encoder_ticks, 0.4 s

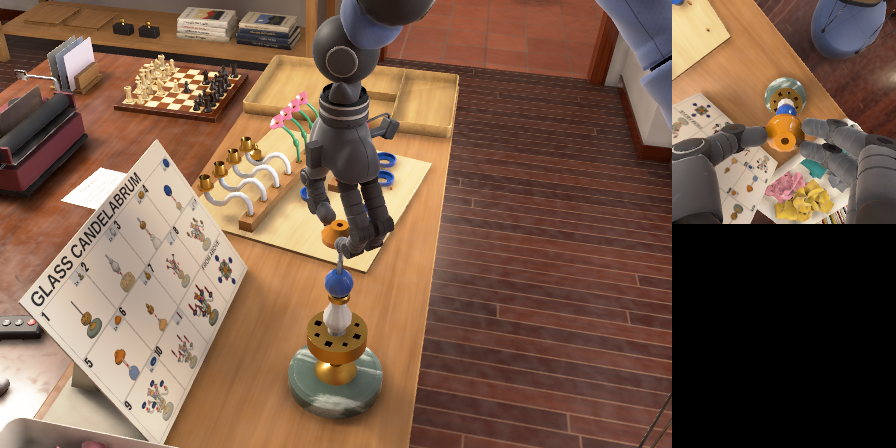R joints -19 133 24 121 -67 33 49, 601 -428 294, -1 0 -100, -9 100 0, 38, tips 0 -31 159, 15 30 161, -15 30 160. Torso joints 579. Base. Camera 961 223 861, -38 -71 -59, -89 46 3
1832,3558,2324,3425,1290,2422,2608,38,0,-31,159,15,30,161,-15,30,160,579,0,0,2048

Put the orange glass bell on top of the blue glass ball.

1826,3552,2324,3429,1299,2413,2614,24,0,-23,156,15,22,158,-15,23,158,579,0,0,2048
